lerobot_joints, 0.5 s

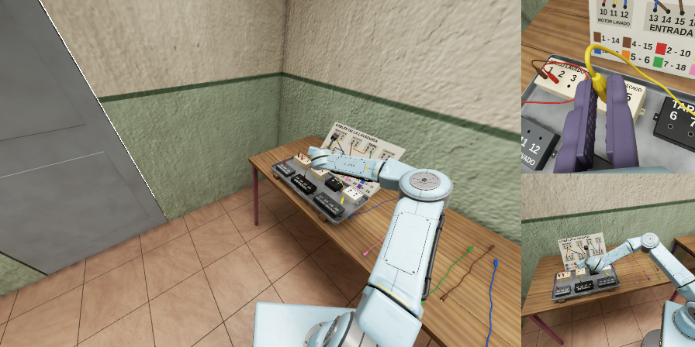R joints 41 66 72 93 58 -75 121, 785 -96 259, 87 -37 -34, -39 -92 0, 9. Torso joints 584. Base. Camera 25 190 741, 76 5 -65, 6 -100 0
{"j1.pos": 40.7, "j2.pos": 66.2, "j3.pos": 71.6, "j4.pos": 92.7, "j5.pos": 58.4, "j6.pos": -74.6, "j7.pos": 121.4, "grip.pos": 12, "t1.pos": 583.6, "forward.pos": 0.0, "left.pos": 0.0, "turn_left.pos": 0.0}

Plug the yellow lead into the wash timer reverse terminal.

{"j1.pos": 29.5, "j2.pos": 74.4, "j3.pos": 68.8, "j4.pos": 75.0, "j5.pos": 54.5, "j6.pos": -70.0, "j7.pos": 116.1, "grip.pos": 0, "t1.pos": 583.6, "forward.pos": 0.0, "left.pos": 0.0, "turn_left.pos": 0.0}
